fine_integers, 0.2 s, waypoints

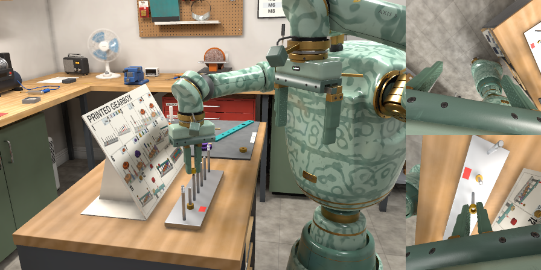R 545 -26 107, 0 1 -100, 99 -14 0, 14. L 486 305 295, 0 0 -100, 0 -100 0, 110. Base. Camera 932 771 490, -44 -84 -31, -88 47 -3
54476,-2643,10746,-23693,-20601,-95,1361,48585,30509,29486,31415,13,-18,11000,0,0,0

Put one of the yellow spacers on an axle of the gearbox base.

54435,-2727,10488,-23694,-20607,-83,0,48582,30504,29481,31415,15,-11,11000,-3,0,0
